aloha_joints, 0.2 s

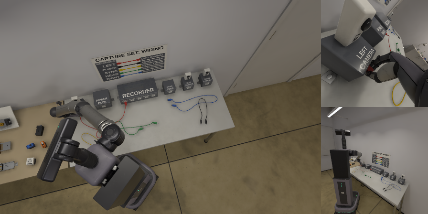R joints 79 10 54 46 98 93 -7, 514 -170 47, 5 -10 -99, -70 -71 3, 11, tips 16 28 104, 21 51 105, 7 52 104, -8 36 47. Torso joints 825. Base. Camera -272 -78 1514, 21 -31 -93, -81 -58 1
[1.378, 0.177, 0.935, 0.803, 1.711, 1.620, -0.120, 0.14, 0.016, 0.028, 0.104, 0.021, 0.051, 0.105, 0.007, 0.052, 0.104, -0.008, 0.036, 0.047, 0.825, 0.000, 0.000, 0.000]

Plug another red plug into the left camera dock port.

[1.381, 0.182, 0.936, 0.823, 1.715, 1.621, -0.106, 0.00, 0.018, 0.052, 0.093, 0.018, 0.038, 0.100, 0.005, 0.041, 0.099, -0.008, 0.036, 0.047, 0.825, 0.000, 0.000, 0.000]
